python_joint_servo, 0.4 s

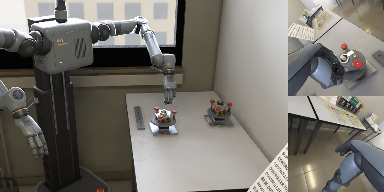R joints -13 117 -35 124 5 -14 104, 443 -405 158, 0 0 -100, 100 0 0, 96, tips 17 -13 122, 29 106 123, 6 107 125, -18 107 121. L joints 5 93 -28 119 90 -33 -13, 490 350 153, 0 0 -100, -78 63 1, 28, tips 16 -24 123, 26 -69 125, 6 -69 125, -13 -41 60. Torso joints 739. Base. Camera 1541 -894 883, -64 65 -40, 71 71 1
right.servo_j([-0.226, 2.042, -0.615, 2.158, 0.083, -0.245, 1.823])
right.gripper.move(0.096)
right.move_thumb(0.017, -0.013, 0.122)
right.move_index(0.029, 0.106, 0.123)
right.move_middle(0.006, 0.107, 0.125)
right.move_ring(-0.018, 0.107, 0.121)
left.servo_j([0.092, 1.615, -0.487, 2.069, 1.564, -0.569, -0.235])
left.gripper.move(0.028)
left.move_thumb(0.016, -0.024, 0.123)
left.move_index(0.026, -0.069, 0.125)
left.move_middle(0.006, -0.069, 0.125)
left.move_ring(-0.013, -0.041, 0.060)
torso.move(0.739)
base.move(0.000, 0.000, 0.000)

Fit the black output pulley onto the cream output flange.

right.servo_j([-0.221, 2.044, -0.621, 2.160, 0.076, -0.244, 1.830])
right.move_index(0.029, 0.106, 0.124)
left.servo_j([0.209, 1.439, -0.589, 2.081, 1.244, -0.656, 0.031])
left.gripper.move(0.013)
left.move_thumb(0.017, -0.029, 0.123)
left.move_index(0.026, -0.066, 0.124)
left.move_middle(0.006, -0.067, 0.124)
